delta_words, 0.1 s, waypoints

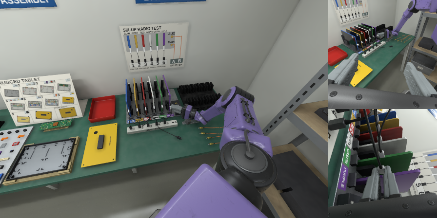R 59 642 612, -91 0 41, 0 -100 0, 12. L -384 347 21, 62 29 73, 72 18 -67, 94. Base. Head -42 47. Camera 1534, 0 73 68, 100 0 0

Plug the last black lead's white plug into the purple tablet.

R up 2 away 7 tipaway 0 close 11 L right 0 tipaway 0 B499500500 E502501
